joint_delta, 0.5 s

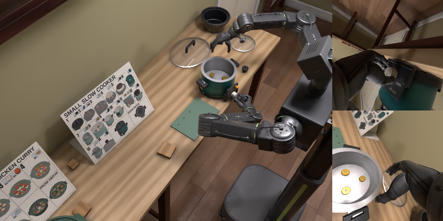R joints 100 56 -92 103 85 -59 19, 562 -201 201, 0 0 -100, 86 50 0, 70, tips 13 -2 104, 20 81 105, 6 81 106, -9 34 55, -19 34 49. L joints 73 12 -126 121 -29 -72 -8, 392 -102 43, 97 -24 7, 17 85 50, 23, tips 12 -21 105, 20 -57 105, 5 -57 105, -8 -36 47, -18 -35 43. Torso joints 734. Base. Camera 29 1014 1399, 36 -49 -80, -81 -59 0

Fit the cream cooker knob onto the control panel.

R500500500500500500500501t500499500i500500500m500500500r500500500l500500500 L474520528495491524471485t502483495i499508498m500510496r500500500l500500500
